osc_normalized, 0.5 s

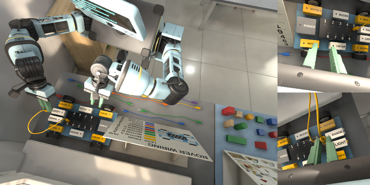R 663 -175 912, 49 14 -86, 2 -99 -15, 12. L 563 20 909, 46 -10 -88, 2 -99 12, 28. Base. Camera 713 252 1565, -38 -9 -92, -34 94 5

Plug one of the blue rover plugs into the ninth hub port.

[0.299, 0.181, -0.263, -0.166, -0.355, 0.262, 1.00, -0.089, 0.183, -0.012, -0.312, 0.253, 0.385, 0.49, 0.000, 0.000, 0.000]
